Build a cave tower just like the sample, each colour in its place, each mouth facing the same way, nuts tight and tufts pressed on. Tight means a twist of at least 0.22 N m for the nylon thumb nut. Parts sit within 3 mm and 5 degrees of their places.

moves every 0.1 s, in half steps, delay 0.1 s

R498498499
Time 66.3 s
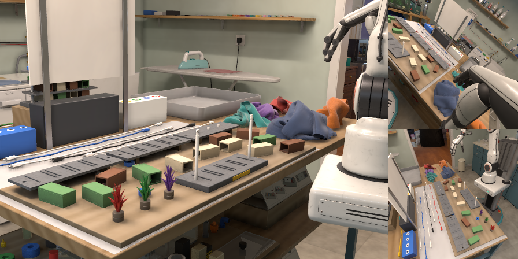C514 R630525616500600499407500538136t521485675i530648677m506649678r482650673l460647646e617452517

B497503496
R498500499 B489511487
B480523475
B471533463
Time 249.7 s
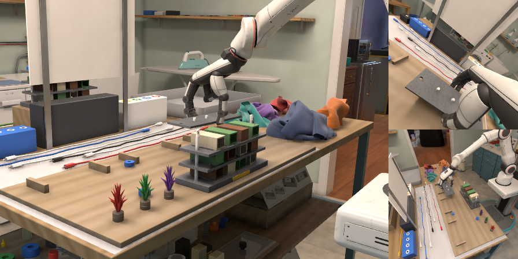C514 R510569576499600501420499560079t522516677i534617678m509617678r486561579l469560572e599457489

R493464405
R492462402
R493462405
R494464404
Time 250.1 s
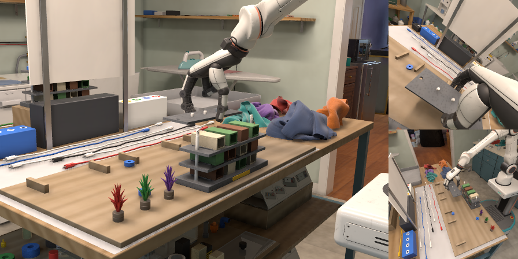C514 R509562555499600501420499560079t522516677i534617678m509617678r486561579l469560572e607452476

R494466404
R493470408
R495476419
R499484434
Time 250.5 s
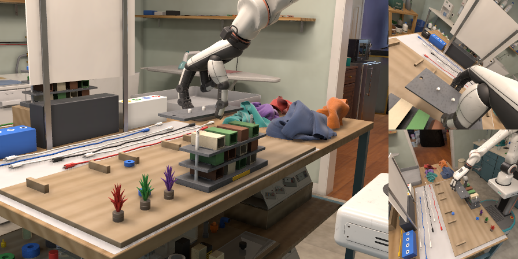C514 R507556535499600501420499560079t522516677i534617678m509617678r486561579l469560572e616450466

R507492453
R517498473
R519500487
R514498491
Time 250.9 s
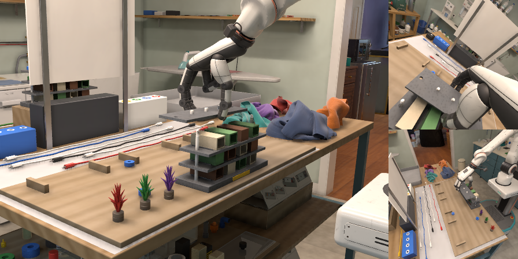C514 R510556528500600501420499560079t522516677i534617678m509617678r486561579l469560572e621450463

R509498494
R505498496498500499500t501522498m500490498
R504496498
hold
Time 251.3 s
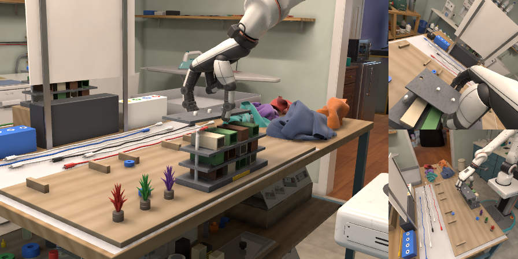C514 R511556527500600500420500560080t522516677i534617678m509617678r486561579l469560572e621450462

R503496500
hold
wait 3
R503496502
hold
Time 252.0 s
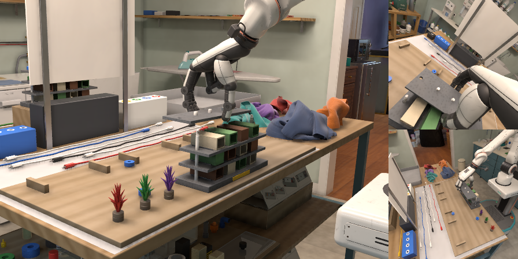C514 R512556527500600500420500560080t522516677i534617678m509617678r486561579l469560572e621450462

hold
hold
R518496489502500501500
R534496478503500500500
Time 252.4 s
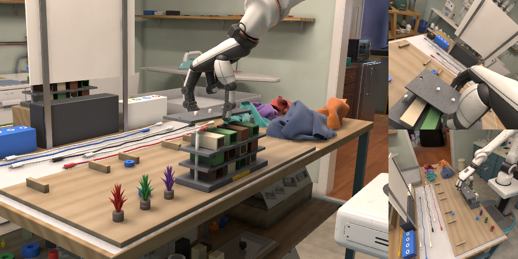C514 R513556527500600500420500560080t522516677i534617678m509617678r486561579l469560572e623450461

R541494471t500523498m500489498
R539494474503500500500
R531496481
R521498488
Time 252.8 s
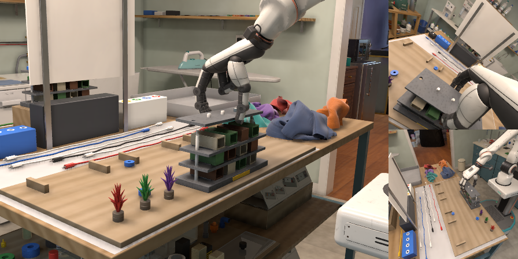C514 R521556521500600502420498560079t521516677i534617678m509617678r486561579l469560572e632451456

R512500494
R505502496
R503504500
R503504500
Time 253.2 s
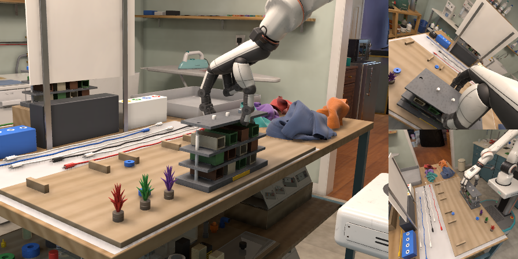C514 R522557520500600502420499560079t521516677i534617678m509617678r486561579l469560572e633451456

R501504498t502524497
R500506500
R502510501
R502512501
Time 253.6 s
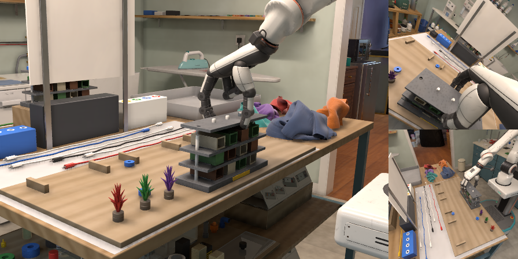C514 R522559520501600502420499560079t521516677i534617678m509617678r486561579l469560572e632451456

hold
hold
R503498500
hold
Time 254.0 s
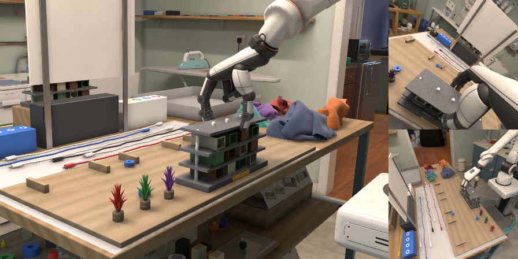C514 R522561520500600502420499560079t521516677i534617678m509617678r486561579l469560572e631451457

hold
R500498500501500498500
R500500500
R502500501
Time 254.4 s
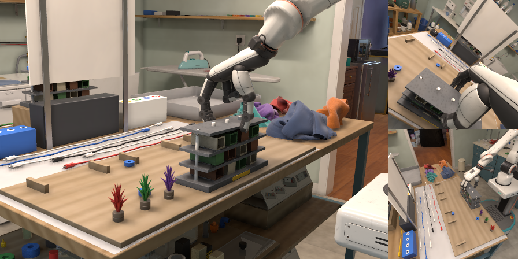C514 R522561520501600502420500560079t521516677i534617678m509617678r486561579l469560572e631451457

R500500503
R500500500
R498500499
R500498497
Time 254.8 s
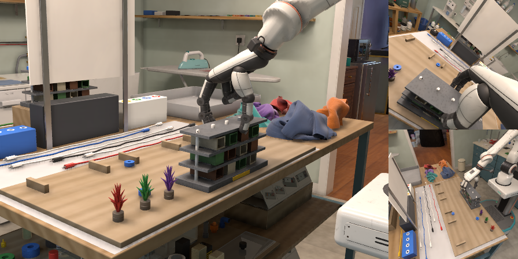C514 R522562520501600502420500560079t521516677i534617678m509617678r486561579l469560572e630451457

R502498497
R504498498
R506496499
R503496502
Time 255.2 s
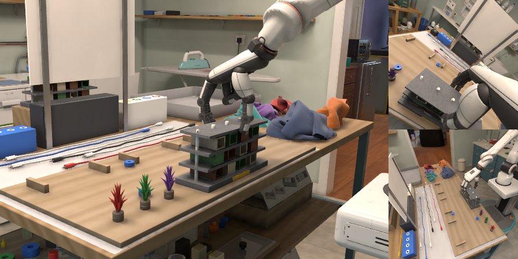C514 R522562520501600502420499560079t522516677i534617678m509617678r486561579l469560572e631451457

hold
R500498503
R500500500
hold
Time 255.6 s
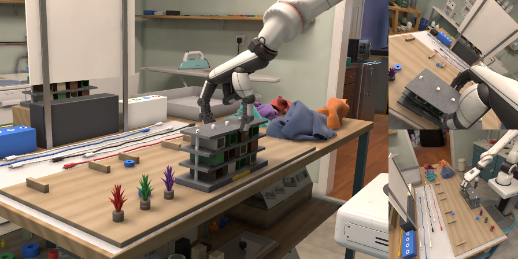C514 R522563520501600502420500560079t522516677i534617678m509617678r486561579l469560572e630451457

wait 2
R500498500t501511499i499494500m500495499
Rt500499500i500499500m500499500
Ri500501500m500501500
Rt500499500i500502500m500502500
Rt500499500i500503500m500503500
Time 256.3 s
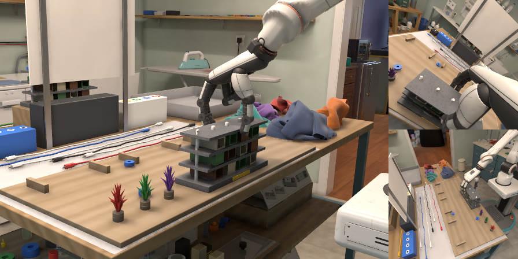C514 R522563520501600502420499560084t522513677i534619678m509619678r486561579l469560572e630451457

Rt500498500i500503500m500503500
Rt500492500i500508500m500508500r500498505l501498505
Rt500492500l500498504
Rr500498509l501497508
Rr500498507l501499505
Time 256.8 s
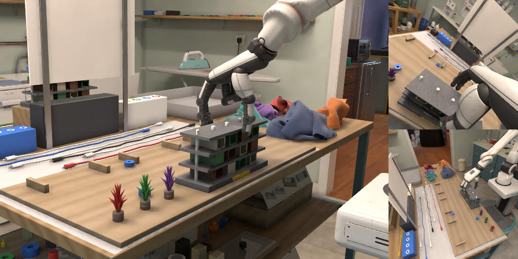C514 R522563520501600503420499560100t521506677i534627678m509627678r486559584l469557576e630451457

Rr500500505l501500504
Rr500500503l500500502
Rr500500503l500500502
Rl500500502
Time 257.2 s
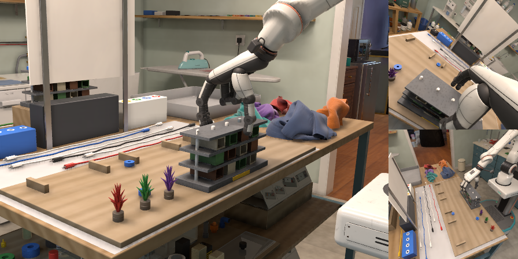C514 R522563520501600502420499560101t521505677i534627678m509627678r486558591l469556582e630451457

Rr500499502l501500502
R501488498500498500500t500505500i500494500m500494500l501499502
R500466497500496500500t500511500i500489500m500489500
R493458492500492500500t500511500i500488500m500488500
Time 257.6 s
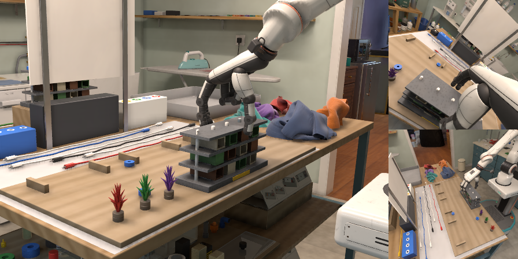C514 R522561520501600503419499559095t522508677i534623678m509624678r486557594l470556584e632451456

R483468485500484500500t500511500i500488500m500488500
R472484477500476500500t500510500i500488500m500488500
R465492469497468500500t500510500i500488500m500488500
R461496466497464500500t500509500i500495500m500495500
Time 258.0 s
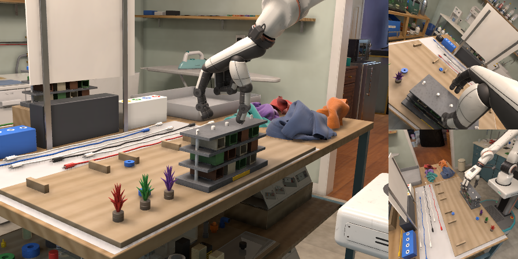C514 R517555516501600503412499547063t522522677i534607678m509607678r486557594l470555585e631451457

R459496465497462500500t500510500i500495500m500494500
R460494463499462502500t500502499m500497499r500500499
R460496463498464503500t500510498i499491499m500491498r500501497l500501497
R460496463496464502500t500503500i500499500m500499500r500501500l501500500
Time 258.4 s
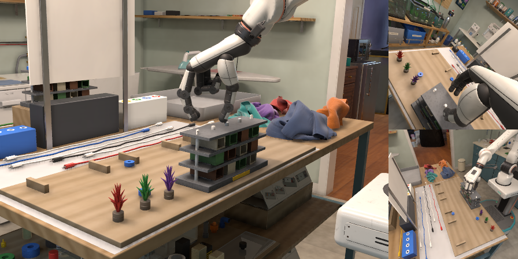C514 R508554508501600503402500520048t522531676i534600678m509600677r486557593l470555584e625450461

R459496465496464502500t500506500i500498500m500498500r500500499l501500500
R459496465496464502500t500498501i500503500m500503501r500500502l500499502
R460496463497462500500l500500501
R460496463497462500500r500500501
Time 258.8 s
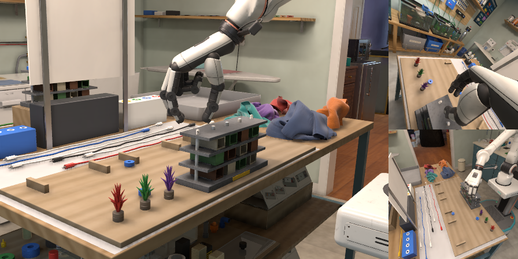C514 R499553500500600502400500492041t522535676i533598678m509598678r486557593l470555584e616450465

R459496465496464502500
R459506465496464502500
R460520463497462500500
R460542463497462500500
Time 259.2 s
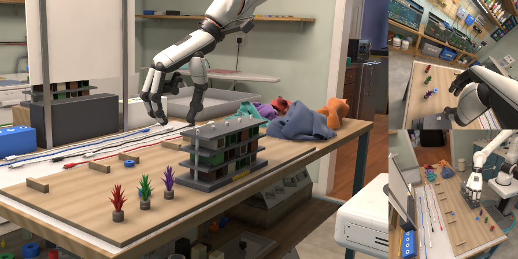C514 R490554492500600501407500464044t522534677i533599678m509599678r486557594l470556585e605452470

R461566466497464500500
R461584466497466500500
R462592467499466502500
R468588469499470502500
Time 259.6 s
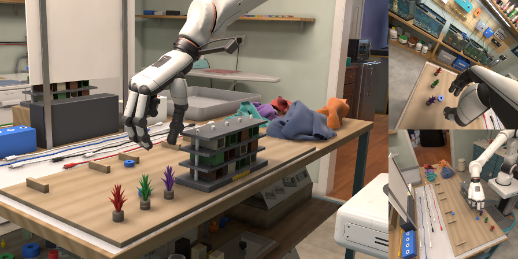C514 R481569484501600501421501439044t522534677i533599678m509599678r486557594l470556585e587458476

R475574474497474500500
R483548485498484503500
R495520494498494503500
hold
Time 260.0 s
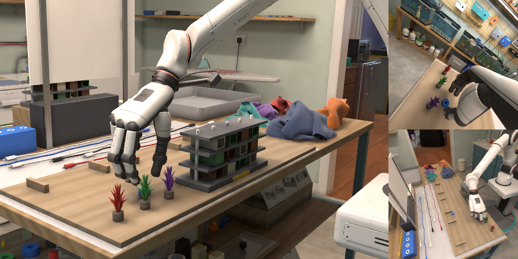C514 R475583479500600500432500427044t522534677i533599678m509599678r486557594l470556585e577464478

hold
hold
R507518500
R512536501
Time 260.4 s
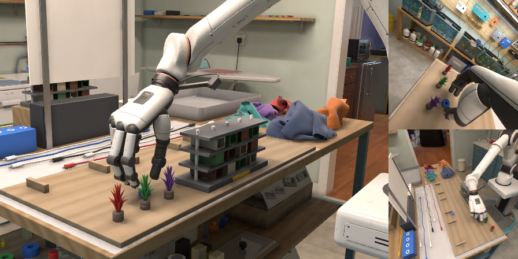C514 R475583479500600500432500427044t522534677i533599678m509599678r486557594l470556585e576464479

R509536502
R504522501
R504512501
hold
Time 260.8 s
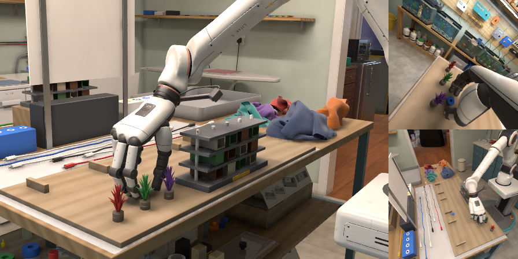C514 R476590479500600499432500427044t522534677i533599678m509599678r486557594l470556585e574466479

R503502500
Rt499502500i500499500m500497500
Rt500508500i500493500m500492500
Rt500512500i500490500m500488500
Rt500513500i500489500m500488500
